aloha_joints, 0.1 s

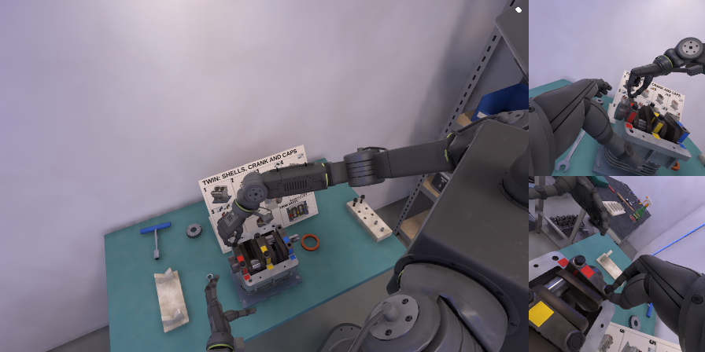R joints 48 3 -64 61 61 -53 -30, 532 103 223, 0 0 -100, 30 95 0, 0, tips 11 30 104, 14 48 105, 6 38 53, -9 35 47, -18 35 43. L joints 36 62 -97 89 56 43 66, 417 206 226, 13 -92 -36, -98 -7 -19, 81, tips 12 25 95, 18 -104 95, 3 -104 96, -10 -104 93, -24 -101 75. Torso joints 938. Base. Camera 138 363 976, 48 -50 -72, -75 -66 -4
[0.636, 1.090, -1.700, 1.557, 0.981, 0.743, 1.159, 1.00, 0.012, 0.025, 0.095, 0.018, -0.104, 0.095, 0.003, -0.104, 0.096, -0.010, -0.104, 0.093, -0.024, -0.101, 0.075, 0.838, 0.054, -1.110, 1.061, 1.058, -0.921, -0.524, 0.00, 0.011, 0.030, 0.104, 0.014, 0.048, 0.105, 0.006, 0.038, 0.053, -0.009, 0.035, 0.047, -0.018, 0.035, 0.043, 0.938, 0.000, 0.000, 0.000]

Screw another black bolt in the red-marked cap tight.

[0.635, 1.091, -1.700, 1.558, 0.981, 0.743, 1.158, 1.00, 0.013, 0.026, 0.094, 0.018, -0.104, 0.095, 0.004, -0.105, 0.096, -0.010, -0.105, 0.093, -0.024, -0.100, 0.076, 0.828, 0.062, -1.113, 1.092, 1.005, -0.912, -0.436, 0.00, 0.014, 0.041, 0.100, 0.016, 0.035, 0.100, 0.006, 0.038, 0.053, -0.009, 0.035, 0.047, -0.018, 0.035, 0.043, 0.938, 0.000, 0.000, 0.000]
